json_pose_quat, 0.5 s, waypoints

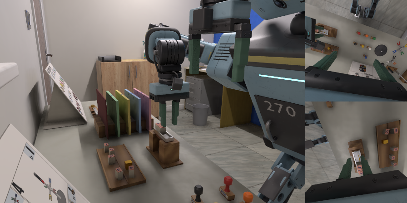R 405 -212 135, 0 0 -100, 100 -9 0, 27. L 432 -7 312, 0 0 -100, 0 100 0, 110. Base. Camera 735 312 365, -45 -86 -26, -89 46 -1
{"right": {"position": [0.405, -0.212, 0.135], "rotation": [0.000, 0.737, 0.676, 0.000], "gripper": 0.027}, "left": {"position": [0.432, -0.007, 0.312], "rotation": [0.000, 0.000, -1.000, -0.001], "gripper": 0.110}, "base": [0.000, 0.000, 0.000]}

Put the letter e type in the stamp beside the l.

{"right": {"position": [0.405, -0.211, 0.135], "rotation": [0.001, 0.737, 0.676, -0.001]}, "left": {"position": [0.432, -0.006, 0.312], "rotation": [0.000, 0.000, -1.000, 0.000]}, "base": [0.000, 0.048, 0.000]}
